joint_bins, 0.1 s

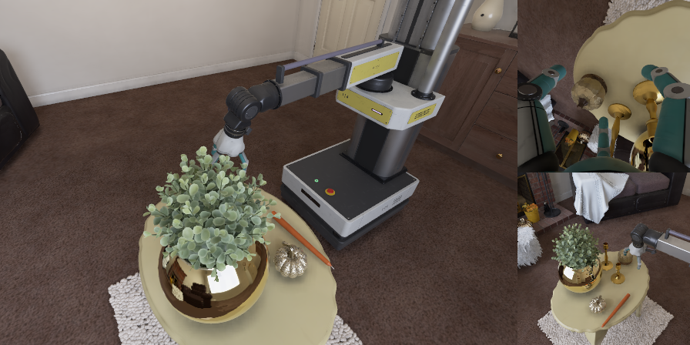R joints -7 114 140 -16 -82 -74, 783 21 627, 18 -25 -95, 17 96 -22, 120, tips 0 -68 147, 59 34 147, -59 34 147. Torso joints 382. Camera 1105 666 1198, -46 -62 -64, -83 56 5

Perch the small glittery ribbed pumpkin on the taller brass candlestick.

125 121 121 132 128 128 216 128 128 128 128 128 128 128 128 128 128
